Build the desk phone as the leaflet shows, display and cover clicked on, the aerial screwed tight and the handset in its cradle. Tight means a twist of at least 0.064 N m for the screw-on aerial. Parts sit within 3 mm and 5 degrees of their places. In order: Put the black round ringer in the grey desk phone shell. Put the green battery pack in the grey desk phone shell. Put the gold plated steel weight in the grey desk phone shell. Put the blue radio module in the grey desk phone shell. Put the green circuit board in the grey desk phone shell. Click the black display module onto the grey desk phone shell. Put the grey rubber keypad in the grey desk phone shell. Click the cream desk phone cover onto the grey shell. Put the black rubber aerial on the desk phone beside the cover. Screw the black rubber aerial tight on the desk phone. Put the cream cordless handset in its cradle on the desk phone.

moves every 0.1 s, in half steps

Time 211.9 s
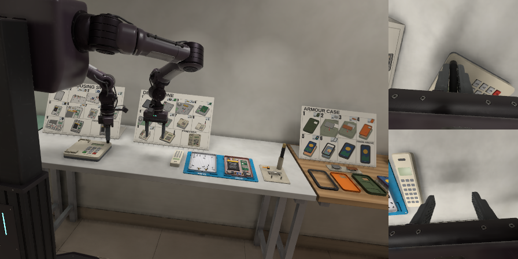C520 R464630561500600500400500508067e499525505 L402644575500600500528500404013e342534561

L499500498500572500500
L498500497500572500500
L498500497500574500500
L498500497500574500500
L498500497500572500500
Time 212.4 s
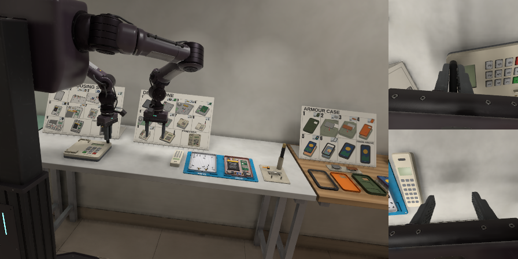C520 R464630561500600500400500508067e499525505 L402644575500600501460500408013e346528561

L498500497500572500500
L498500497500556500500
L498500497500526500500
hold
hold
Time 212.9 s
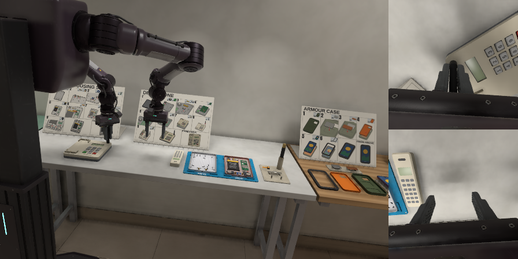C520 R464630561500600500400500508067e499525505 L403644575500600501433500426013e348524561

L498500497500502500500
L498500497500510500500
L498500497500520500500
L498500497500526500500
L498500497500528500500
